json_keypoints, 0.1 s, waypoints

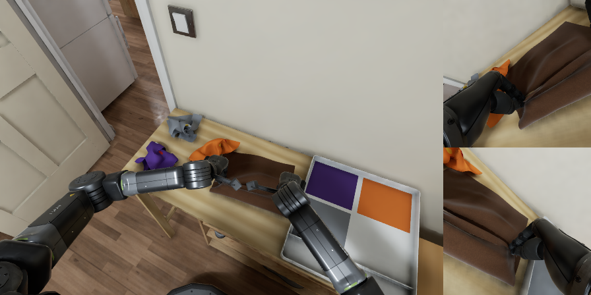R 561 -104 862, 0 0 -100, 99 13 0, 0, tips 14 40 126, 24 46 124, 5 49 126, -10 43 56, -22 41 51. L 521 103 865, 0 0 -100, -99 -12 0, 0, tips 14 -39 126, 24 -49 125, 6 -50 126, -10 -43 56, -22 -42 51. Base. Camera 182 -123 1613, 50 31 -81, 47 -88 -5
{"right": {"points": [560.6, -104.3, 982.1, 551.2, -105.2, 862.0, 571.0, -102.6, 862.1], "thumb": [13.7, 39.7, 126.0], "index": [24.3, 45.7, 124.1], "middle": [4.8, 49.1, 126.1], "ring": [-9.9, 42.6, 56.1], "little": [-21.7, 41.4, 50.8]}, "left": {"points": [521.2, 103.8, 984.7, 511.3, 102.0, 864.7, 531.2, 104.5, 864.7], "thumb": [14.3, -38.6, 125.6], "index": [24.2, -48.6, 125.2], "middle": [5.8, -49.7, 126.1], "ring": [-10.5, -43.2, 55.7], "little": [-22.0, -41.8, 50.9]}, "base": [0.0, 0.0, 0.000]}

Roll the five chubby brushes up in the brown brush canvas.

{"right": {"points": [560.5, -104.0, 982.4, 550.3, -105.0, 862.4, 570.1, -102.5, 862.4], "thumb": [16.7, 59.7, 118.5], "index": [21.8, 42.7, 122.6], "middle": [5.3, 42.6, 121.6], "ring": [-10.2, 42.1, 56.4], "little": [-20.7, 39.7, 52.2]}, "left": {"points": [520.8, 103.1, 984.6, 510.4, 102.3, 864.6, 531.1, 104.9, 864.6], "thumb": [15.8, -47.1, 122.1], "index": [23.2, -46.7, 124.2], "middle": [5.8, -48.3, 123.6], "ring": [-10.7, -42.8, 55.8], "little": [-21.3, -41.3, 51.9]}, "base": [-0.3, 0.0, 0.000]}
